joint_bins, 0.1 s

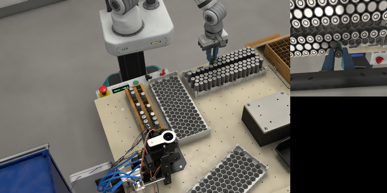R joints -38 25 111 0 44 30, 441 303 86, 0 0 -100, 14 -99 0, 17. Torso joints 430. Camera 1484 -107 1144, -65 6 -76, 21 97 -9

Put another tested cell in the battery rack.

128 129 128 128 127 128 26 128
